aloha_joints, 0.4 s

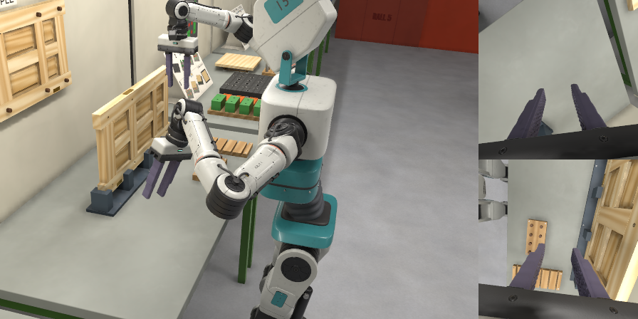R joints 128 16 -100 68 122 -107 143, 476 -100 382, 0 -4 -100, 100 -1 0, 48. L joints 70 78 -48 134 81 -105 24, 383 360 216, 32 17 -93, 40 87 30, 47. Torso joints 396. Base. Camera -90 1496 939, 18 -88 -45, -97 -23 6
[1.227, 1.363, -0.844, 2.344, 1.412, -1.840, 0.415, 0.37, 2.235, 0.283, -1.745, 1.190, 2.133, -1.860, 2.496, 0.37, 0.396, 0.000, 0.000, 0.000]

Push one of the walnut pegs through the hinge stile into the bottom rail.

[1.431, 1.082, -1.088, 2.361, 1.492, -1.864, 0.522, 0.37, 2.233, 0.285, -1.746, 1.195, 2.133, -1.856, 2.498, 0.37, 0.398, 0.000, 0.000, 0.000]
